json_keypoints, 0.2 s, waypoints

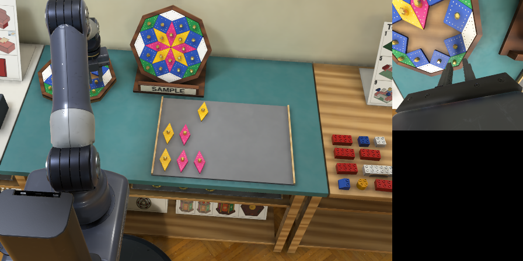R 595 78 75, -1 1 -100, 35 -94 -1, 26. Base. Camera -560 -291 1296, 61 0 -79, 5 -100 4
{"arm": {"points": [595.2, 77.0, 194.7, 586.6, 99.6, 74.9, 602.6, 56.4, 74.4]}, "base": [0.0, 0.0, 0.000]}

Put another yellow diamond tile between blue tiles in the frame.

{"arm": {"points": [563.7, 32.8, 195.3, 554.7, 55.1, 75.5, 570.7, 11.9, 75.1]}}
